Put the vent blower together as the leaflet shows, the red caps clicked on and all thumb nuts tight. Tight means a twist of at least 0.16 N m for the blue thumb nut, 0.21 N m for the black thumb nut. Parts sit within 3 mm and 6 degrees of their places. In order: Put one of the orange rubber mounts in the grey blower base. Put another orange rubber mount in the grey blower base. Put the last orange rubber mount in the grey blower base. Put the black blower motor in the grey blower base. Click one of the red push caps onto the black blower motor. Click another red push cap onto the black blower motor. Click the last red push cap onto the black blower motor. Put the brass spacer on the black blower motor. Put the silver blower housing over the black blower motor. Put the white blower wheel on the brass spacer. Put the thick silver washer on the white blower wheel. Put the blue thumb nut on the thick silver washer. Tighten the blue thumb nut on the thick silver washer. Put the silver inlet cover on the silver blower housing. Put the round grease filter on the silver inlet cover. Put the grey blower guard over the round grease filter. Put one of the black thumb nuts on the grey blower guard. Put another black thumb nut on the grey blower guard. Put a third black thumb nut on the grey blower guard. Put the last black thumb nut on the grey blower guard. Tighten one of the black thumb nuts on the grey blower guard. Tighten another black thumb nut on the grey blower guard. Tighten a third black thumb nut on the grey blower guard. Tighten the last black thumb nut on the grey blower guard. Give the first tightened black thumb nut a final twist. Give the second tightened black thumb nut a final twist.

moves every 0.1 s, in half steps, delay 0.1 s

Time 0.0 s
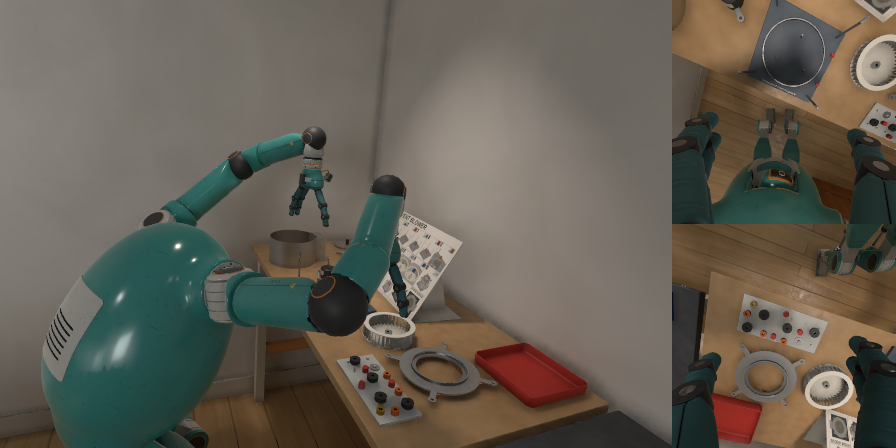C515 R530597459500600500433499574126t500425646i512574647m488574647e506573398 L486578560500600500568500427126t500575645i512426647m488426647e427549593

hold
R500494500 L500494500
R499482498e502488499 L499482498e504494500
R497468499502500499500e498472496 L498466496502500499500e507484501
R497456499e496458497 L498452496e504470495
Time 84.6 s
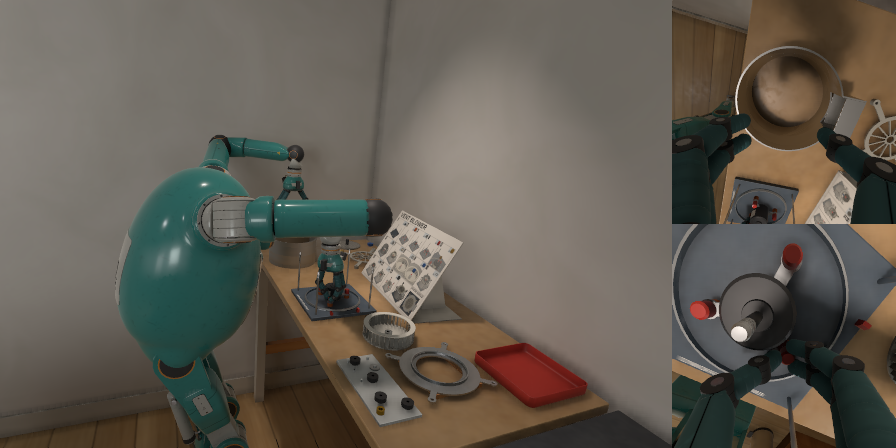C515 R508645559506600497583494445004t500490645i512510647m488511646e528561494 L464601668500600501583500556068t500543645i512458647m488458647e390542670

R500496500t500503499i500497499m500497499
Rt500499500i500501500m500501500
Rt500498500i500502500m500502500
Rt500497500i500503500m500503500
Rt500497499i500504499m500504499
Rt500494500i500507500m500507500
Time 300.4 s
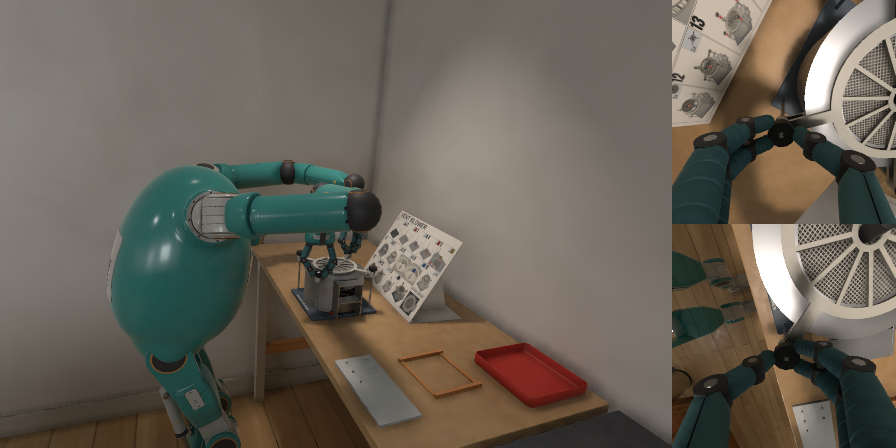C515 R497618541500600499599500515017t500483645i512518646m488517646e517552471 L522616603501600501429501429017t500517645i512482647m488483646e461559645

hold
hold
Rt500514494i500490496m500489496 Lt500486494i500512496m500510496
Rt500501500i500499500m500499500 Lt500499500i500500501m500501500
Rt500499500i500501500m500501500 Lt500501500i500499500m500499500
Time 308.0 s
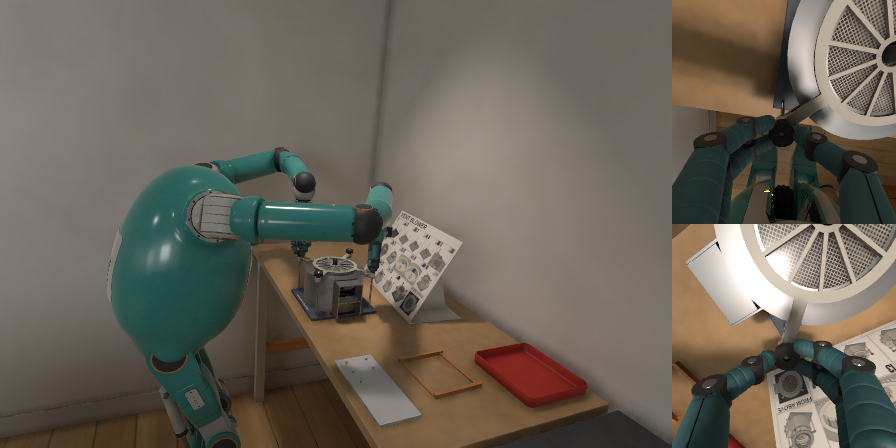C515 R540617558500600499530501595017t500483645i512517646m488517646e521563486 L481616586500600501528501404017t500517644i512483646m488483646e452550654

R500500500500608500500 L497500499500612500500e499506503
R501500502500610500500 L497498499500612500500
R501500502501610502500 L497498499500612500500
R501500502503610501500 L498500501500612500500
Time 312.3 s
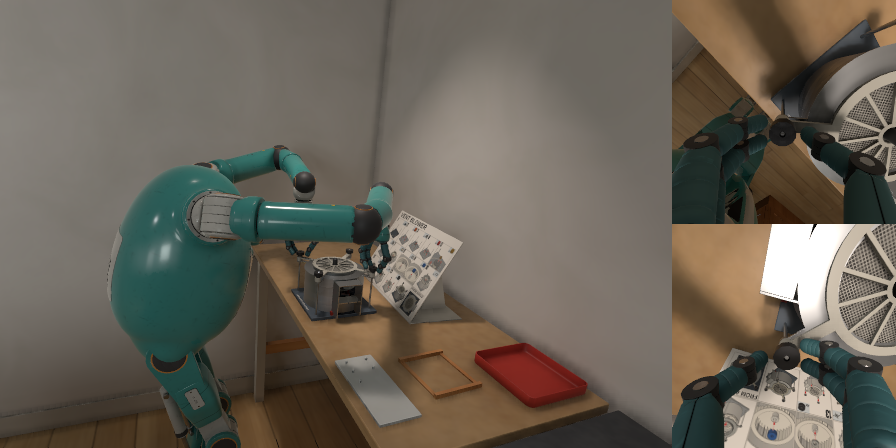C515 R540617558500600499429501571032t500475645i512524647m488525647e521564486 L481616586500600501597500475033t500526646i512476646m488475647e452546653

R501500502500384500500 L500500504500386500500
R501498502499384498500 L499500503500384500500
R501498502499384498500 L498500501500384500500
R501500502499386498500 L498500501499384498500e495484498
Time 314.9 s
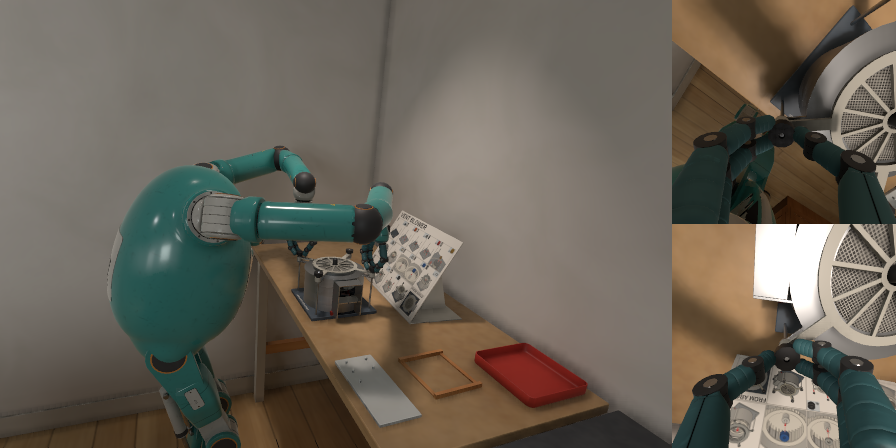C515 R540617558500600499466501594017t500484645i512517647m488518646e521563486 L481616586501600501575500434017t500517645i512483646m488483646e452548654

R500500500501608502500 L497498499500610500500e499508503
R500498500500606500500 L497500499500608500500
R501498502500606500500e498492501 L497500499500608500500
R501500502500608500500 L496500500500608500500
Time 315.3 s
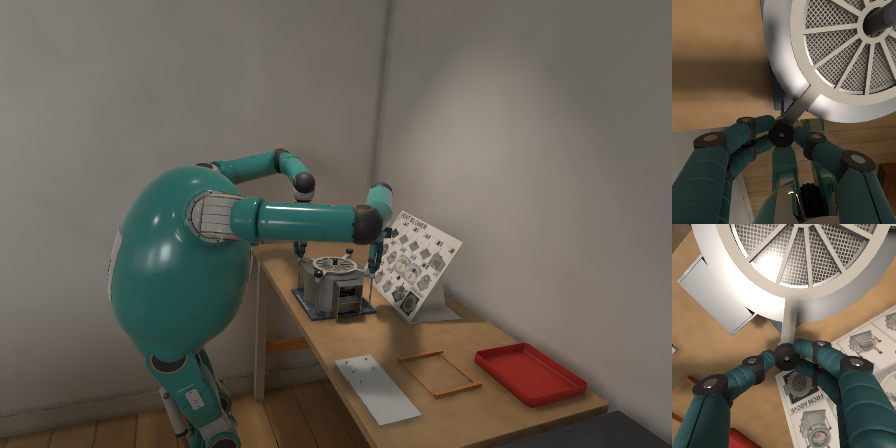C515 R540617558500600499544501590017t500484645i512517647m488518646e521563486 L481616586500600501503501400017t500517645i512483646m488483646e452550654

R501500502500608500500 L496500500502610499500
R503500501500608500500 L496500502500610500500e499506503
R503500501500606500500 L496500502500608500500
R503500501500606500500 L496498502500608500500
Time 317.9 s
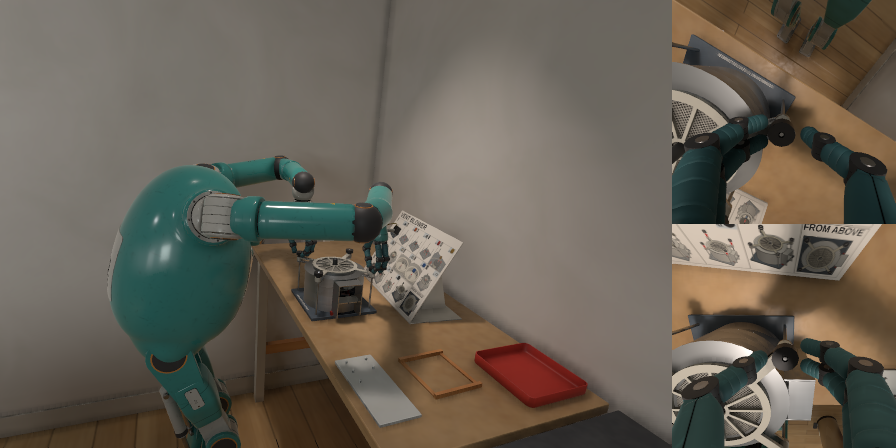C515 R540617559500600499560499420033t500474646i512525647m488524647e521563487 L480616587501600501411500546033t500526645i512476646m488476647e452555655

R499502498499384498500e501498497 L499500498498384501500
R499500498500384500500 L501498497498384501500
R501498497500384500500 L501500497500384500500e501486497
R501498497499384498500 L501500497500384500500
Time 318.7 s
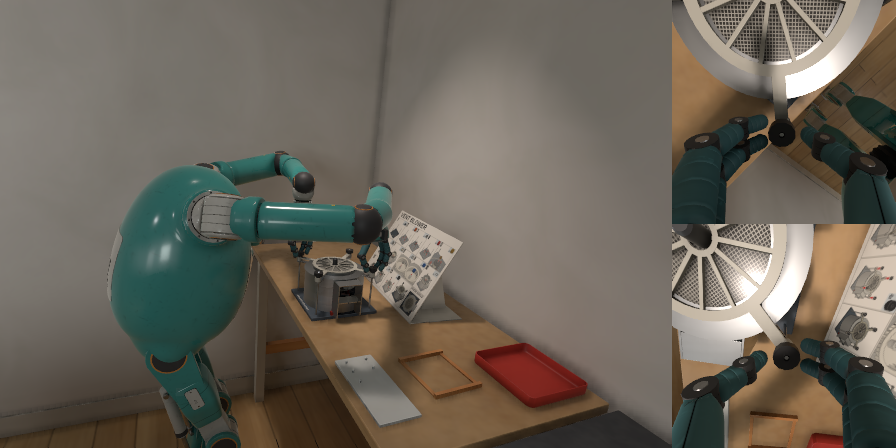C515 R540617558500600499575501566033t500474646i512525647m488524647e521563486 L480616586500600501461501408033t500526645i512476646m488476647e453552654

R502500499499384498500 L503500501499384498500
R502500499499384498500 L503500501499384498500
R502502499499384498500 L501502502498384501500
R503500501500386500500e501496502 L501500502498386501500e499484498
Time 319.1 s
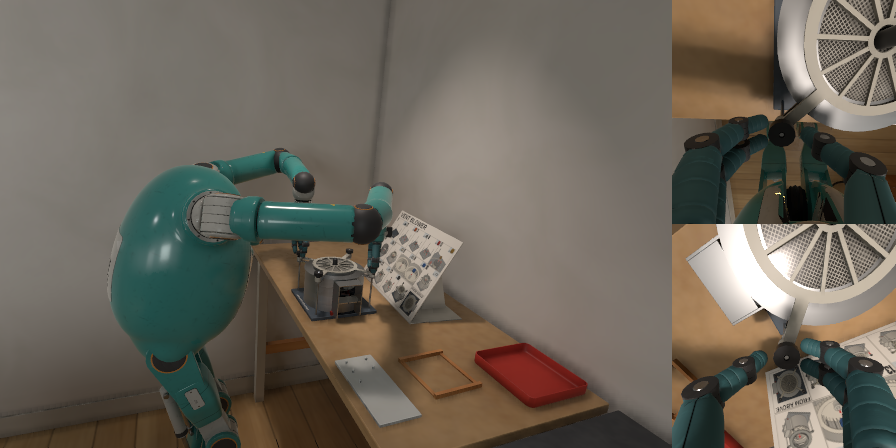C515 R540617557500600499486501599033t500474646i512525647m488524647e521564486 L481616586501600501556500417033t500526645i512476646m488476647e452549654

R501500502498386501500 L501498502500386500500
R503498501499386498500 L501498502500384500500
R502498504499384498500 L501500502500384500500
R501500502499384498500 L499500503498386501500
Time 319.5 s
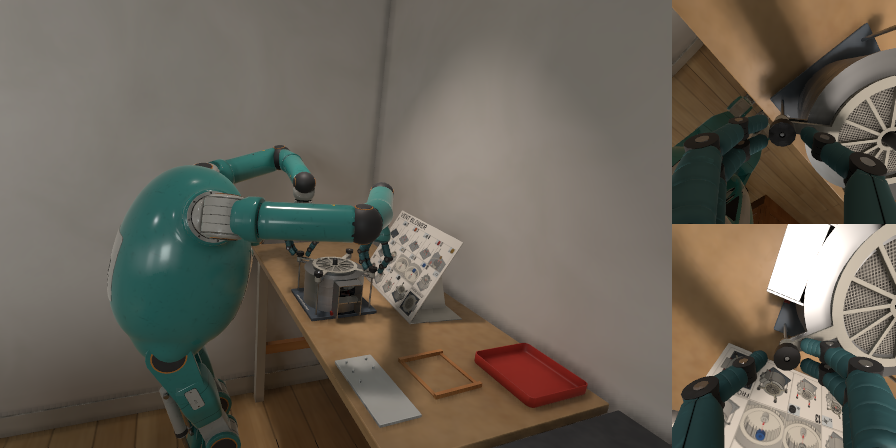C515 R541617558500600499415501553033t500474646i512525647m488524647e521564487 L481616586501600501599499489033t500526645i512476646m488476647e452546653

R501500502500384500500e498496501 L499500503498384501500e495482498
R501500502500384500500 L499500503500384500500
R499500503499384498500 L498500501500384500500
R498502501499392498500t500504500i500495500m500496500 L498502501500392500500t500496500i500504500m500505500
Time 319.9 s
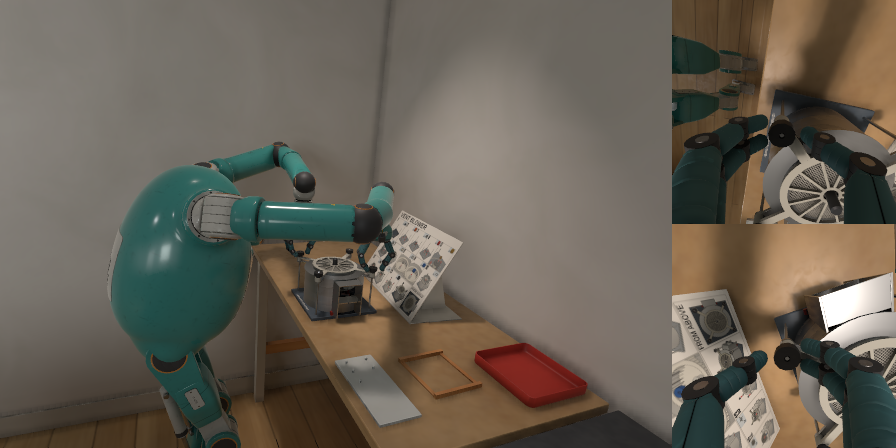C515 R541617558500600499402500479033t500474646i512525647m488524647e521563487 L481616587501600501579499561033t500526645i512476646m488476647e451543653

R499500503500434500500t500505500i500494500m500495500 L501500502500434500500t500495500i500505500m500506500
R500500500500478500500t500505500i500494500m500495500 L500498500500478500500t500495500
R500500500500496500500t500505500i500494500m500495500 Lt500495500i500505500m500506500
Rt500505500i500494500m500495500 L500500500500500500500t500495500i500505500m500501499
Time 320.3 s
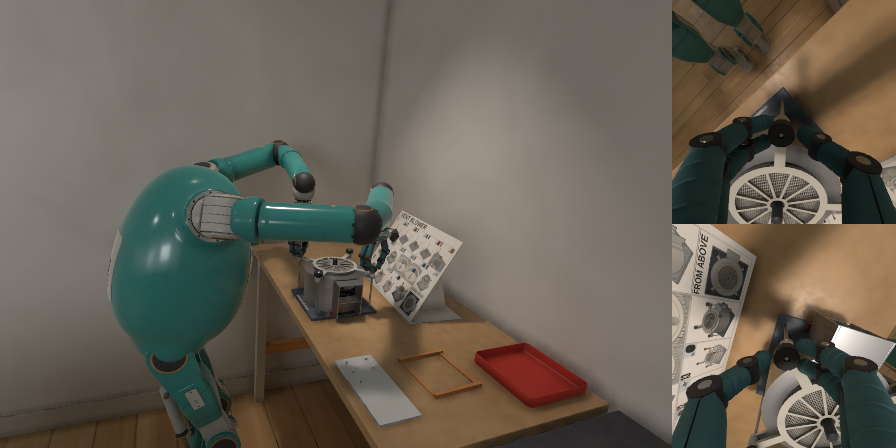C515 R540617558500600499426499433023t500479645i512519647m488520647e521564487 L481616587501600501538499592024t500521645i512480646m488480647e451542653

R500500500t500505500i500499500m500500499 Lt500495500i500505500
Rt500505498i500494498m500495498 Lt500495498i500504499m500507498
Rt500515493i500486494m500487495 Lt500486494i500511496m500515496
Rt500524488i500479491m500479492 Lt500482491i500515494m500518494
Rt500526486i500478490m500478491
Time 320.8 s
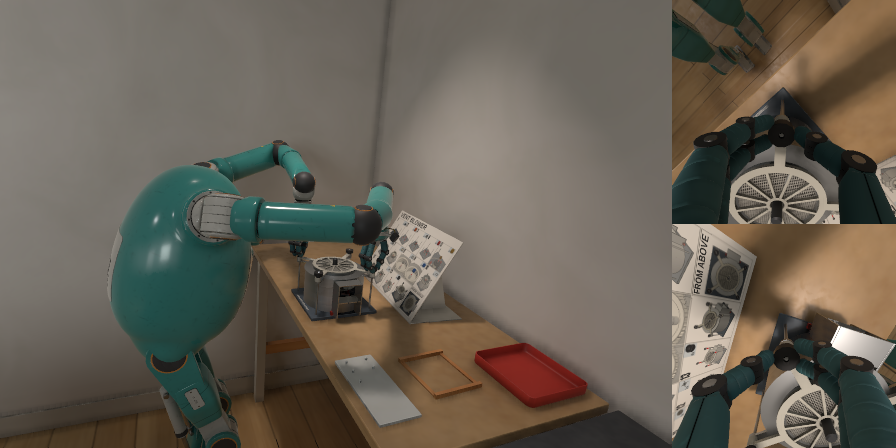C515 R540617558500600499426499433017t500483645i512517647m488518646e521564487 L481616587501600501538499592018t500518645i512483647m488482647e451542653

R500500500500508500500i500478491 L500500500500508500500t500482492i500515494m500517494
R502500499500548500500e499494498 L500500500500548500500
R502498499500592500500t500525487 L502500499500592500500
R501498497500612500500 L502500499500612500500e503508501
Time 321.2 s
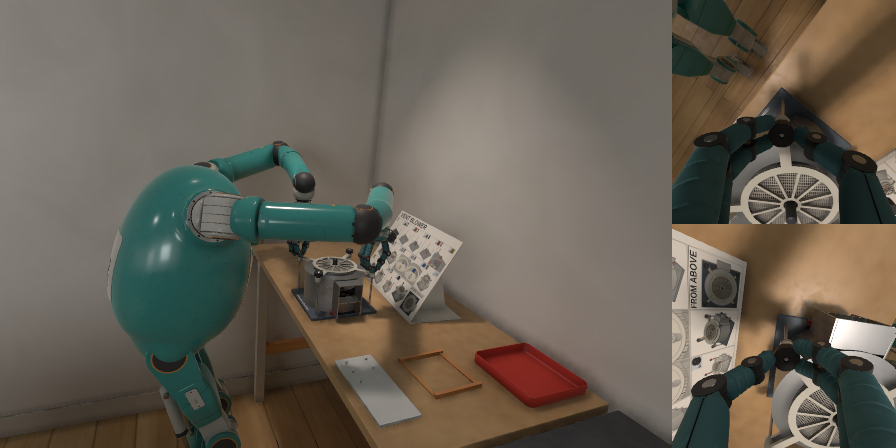C515 R541617558500600499411499454017t500483645i512517646m488518646e521564487 L481616587501600501560499580018t500517645i512483646m488483647e451542653

R501500497502616499500 L501500497502616499500t500480491i500516494m500518493
R501498497502616499500e500496496 L501500497502616499500t500478490i500518493m500520492
R501498497501616502500 L501500497500616500500t500475488i500520492m500522491
R499500498501616502500 L499500498500616500500t500474487i500521491m500523491
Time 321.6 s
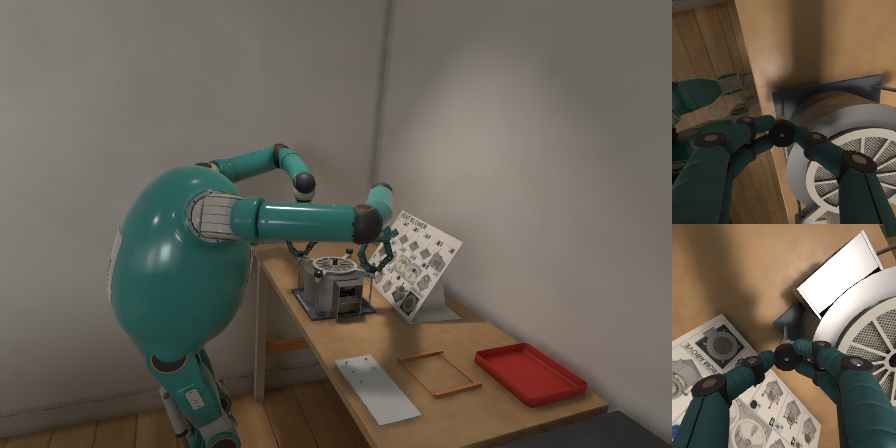C515 R540617558500600499407501538017t500483645i512517647m488518646e521564486 L481616587501600501600499506017t500517645i512483646m488483647e452545653

R499500498500616500500 L499500498502616499500
R499500498500616500500e499494498 L498500496502616499500e503508501
R500500500500616500500 L499500498500616500500
R500500500500616500500 L497500499500616500500
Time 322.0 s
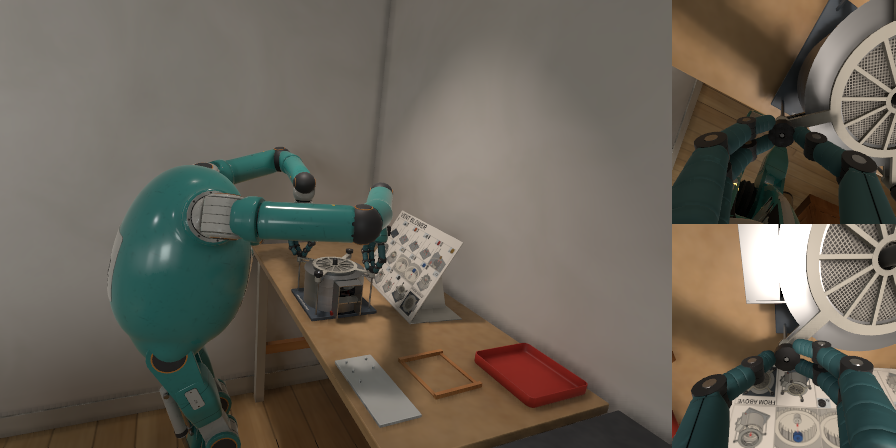C515 R540617558500600499481501598017t500483645i512517647m488518646e521563486 L481616586500600501560501420017t500517645i512483646m488483647e452549654

R500500500501616502500 L497500499500616500500
R500500500501616502500e501496497 L497500499500616500500e501506502
R500500500500616500500 L497500499500616500500
R500500500500616500500 L497500499500616500500
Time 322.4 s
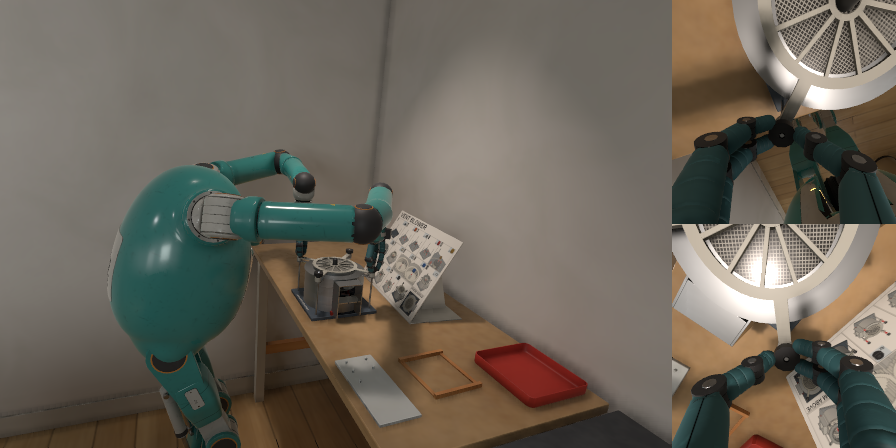C515 R539617558500600499563501578017t500483645i512517647m488518646e521563486 L481616586500600501476501403017t500517645i512483646m488483647e453551654

R500500500500616500500 L496500502500616500500
R502500499500616500500 L496500502500614500500e497506504
R502500499500616500500 L496500502500614500500
R502500499501616502500e498494501 L498500501500616500500
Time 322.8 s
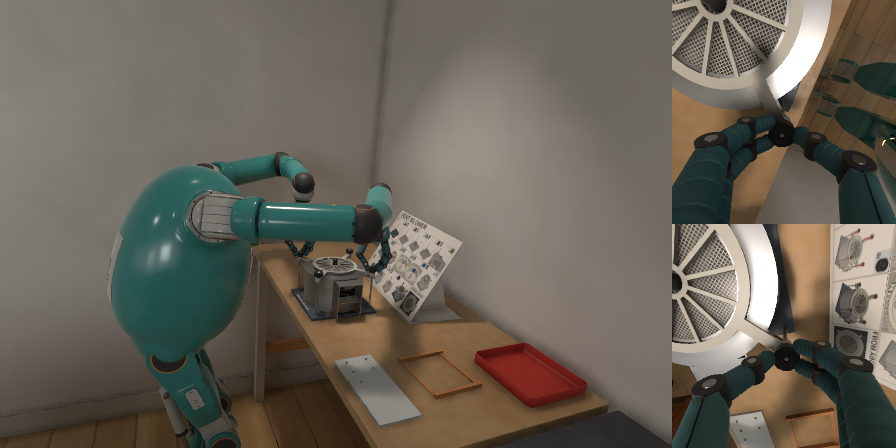C515 R539617558500600499600500501017t500483645i512517647m488518646e521564486 L480616586500600501410501456017t500517645i512483646m488483647e452553655

R502500499501616502500 L499500503500616500500
R502500499500616500500 L499500503500616500500
R502500499500618500500 L499500503502618499500
R502500499501616502500e501496502 L501500502502616499500e501504502
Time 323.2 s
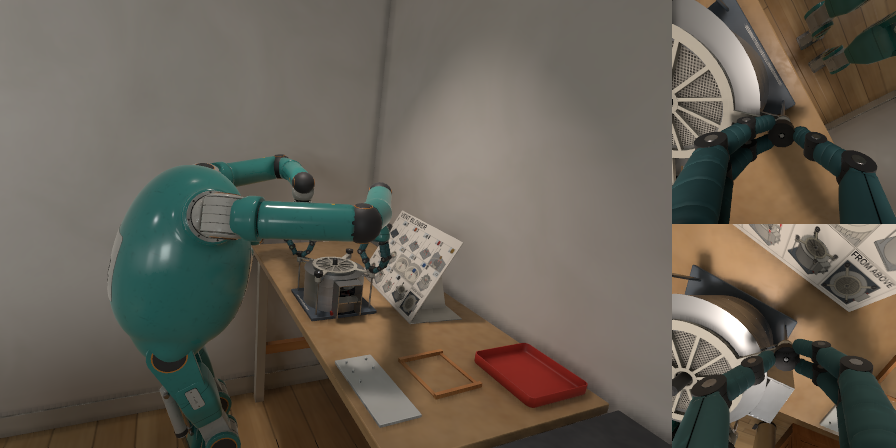C515 R540617559501600499565499424017t500483645i512517647m488518646e521563487 L480616587501600501409500541017t500517645i512483646m488483647e452556655

R502500499501608502500t500519491i500483493m500484494 L501500502500608500500t500480491i500516494m500517493
R502500499500568500500t500507497i500494498m500494498 L501500502500568500500t500493497i500506498m500506498
Rt500499500i500501500m500501500 Lt500501500i500499500m500499500
R500500500500504500500t500498500i500502500m500502500 Lt500502500i500498500m500498500
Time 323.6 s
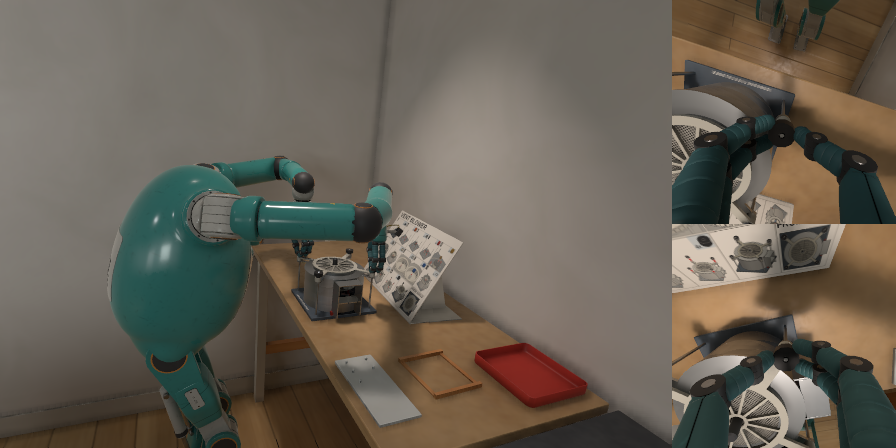C515 R540617559501600499519499402019t500482645i512517647m488518646e521563487 L480616587501600501441500581019t500518645i512482647m488482647e452557656

Rt500498500i500504500m500503500 Lt500503500i500497500m500497500
Rt500497500i500504500m500504500 Lt500504500i500496500m500496500
Rt500495500i500506500m500505500 Lt500506500i500494500m500494499
Rm500503500 Lt500504500i500496500m500496499
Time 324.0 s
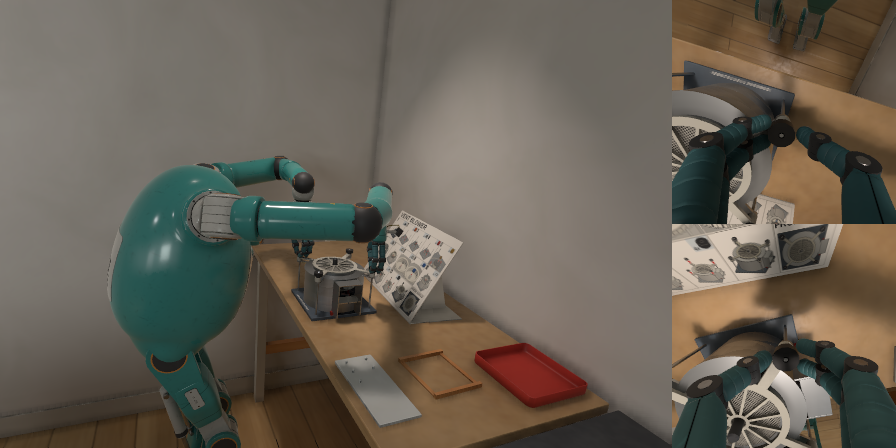C515 R540617559501600499518499402026t500478645i512521647m488522646e521563487 L480616587501600501441500581027t500522645i512479647m488478647e452557656

Rm500502500
Ri500501500
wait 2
R499500498500450500500 L499498498500452500500
R497500499500402500500 L499498498500404500500
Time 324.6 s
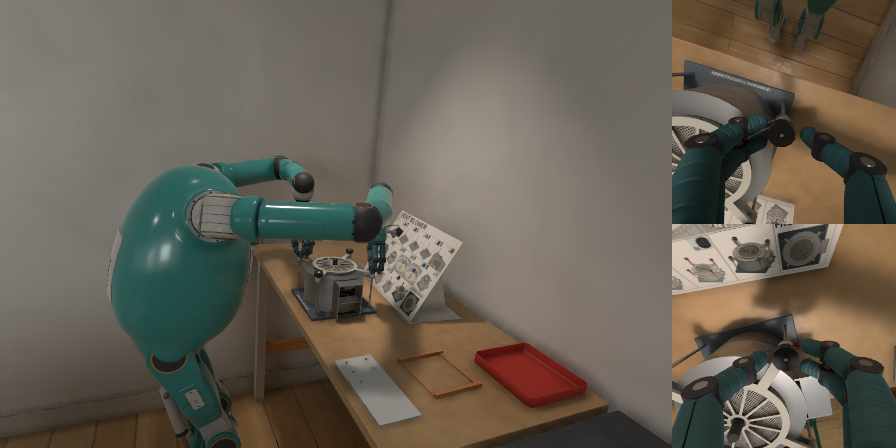C515 R540617559501600499518499402033t500475645i512525647m488524646e521563487 L480616587501600501441500581033t500525645i512475647m488475646e452557656

R497500499500386500500e500496500 L499500498498386501500e499488498
R499498498499384498500 L499502498498384501500
R499498498499384498500 L499500498500384500500
R499500498498384501500 L501500497500384500500
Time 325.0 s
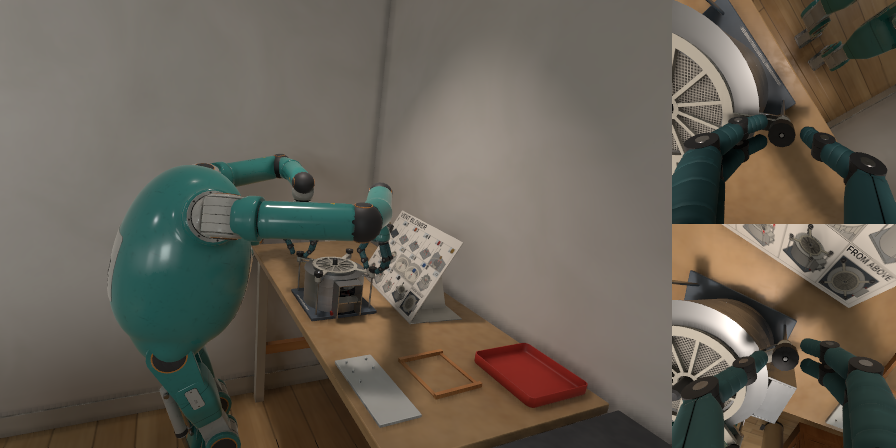C515 R540617558500600499589499454033t500475645i512525647m488524646e521563486 L480616586500600501400500504033t500525645i512475647m488475646e452554655

R499500498500384500500 L501500497498384501500e501486497
R501500497500386500500 L502500499498384501500
R501500497499384498500e501496497 L502498499500384500500
R502498499499384498500 L502498499500386500500
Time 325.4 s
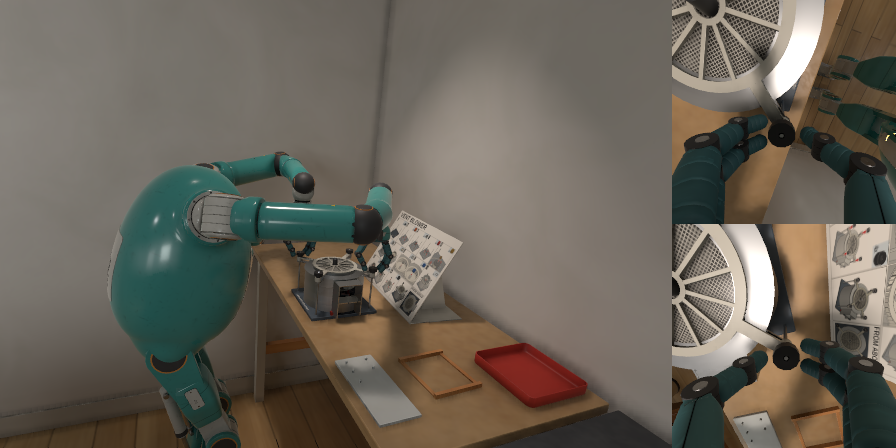C515 R540617558500600499592501538033t500475645i512525647m488524646e521563486 L480616586500600501433501425033t500525645i512475647m488475646e453552654

R502500499500384500500 L502500499500384500500
R502502499500386500500 L502500499500384500500
R502500499500386500500e499496498 L502500499500386500500e498486496
R502500499499384498500 L503500501500384500500
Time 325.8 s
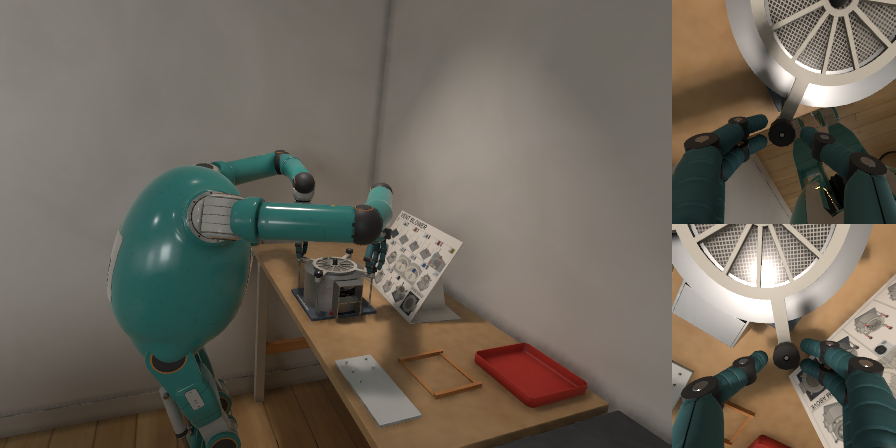C515 R540617558500600499529501596033t500475645i512525647m488524646e521563486 L481616586500600501515501401033t500525645i512475647m488475646e453550654

R503498501499384498500 L503500501500384500500
R501502502500384500500 L501502502498386501500e497488499
R503500501500384500500 L501500502499384498500
R503500501499384498500 L501498502500384500500
